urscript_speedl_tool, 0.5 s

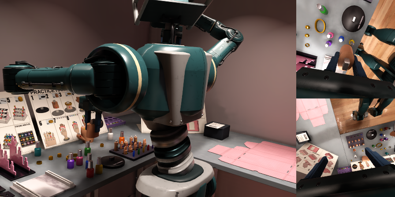R 107 29 1395, 0 100 0, -60 0 -80, 110. L -193 340 1112, 0 100 -1, 86 0 -51, 37. Base. Camera 527, 1 18 98, 100 -7 0

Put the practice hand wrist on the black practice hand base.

speedl(in_tool([0.000, 0.000, 0.000, 0.00, 0.00, 0.00]), a=5) # right
rq_move(0) # right
speedl(in_tool([0.200, 0.021, -0.026, 0.00, -0.01, 0.17]), a=5) # left
rq_move(196) # left
set_base([0.000, 0.000, 0.000])
